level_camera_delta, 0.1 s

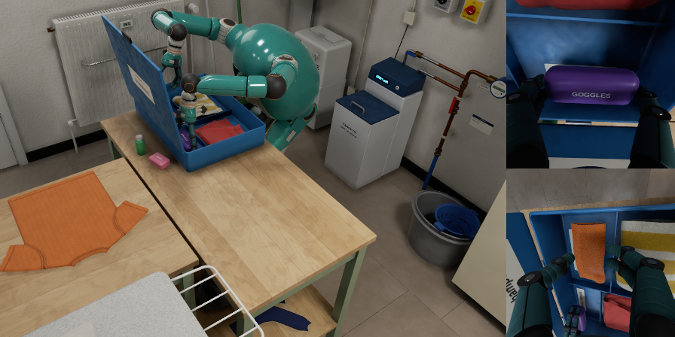R -333 993 1726, -25 95 -18, 78 31 54, 47, tips 0 -33 146, 12 31 147, -12 31 147. L -222 1044 1408, -14 99 -10, 56 0 -83, 126, tips 0 74 145, 12 -69 146, -12 -70 146. Base. Camera 1925, 3 64 77, 100 -4 0

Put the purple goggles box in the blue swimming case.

R500500500500500500501t500500500m500500500 L499505499500500500485t500475506i500521504m500520504 B500500500
